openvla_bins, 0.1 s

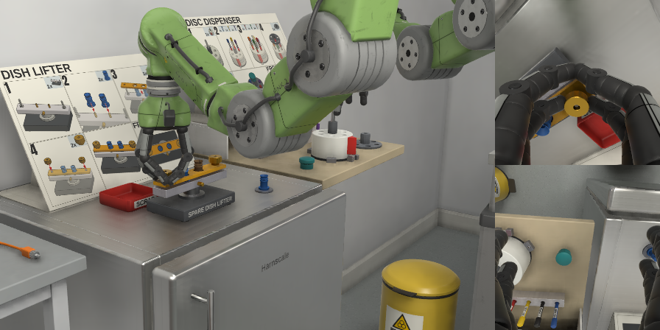R 213 -136 1437, -1 96 27, -53 22 -82, 126, tips 18 -74 147, 18 74 147, -18 74 147, -18 -74 147. L -150 19 1181, -1 96 27, -98 5 -21, 0, tips 19 2 145, 18 -7 146, -18 -17 146, -18 16 146. Base. Camera 422, 1 -96 -27

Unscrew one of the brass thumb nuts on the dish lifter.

128 128 128 128 128 128 255 128 128 128 128 128 128 128 128 128 128 128 128 129 128 129 128 104 122 0 128 128 128 128 128 128 128 128 128 128 128 128 128 128 128
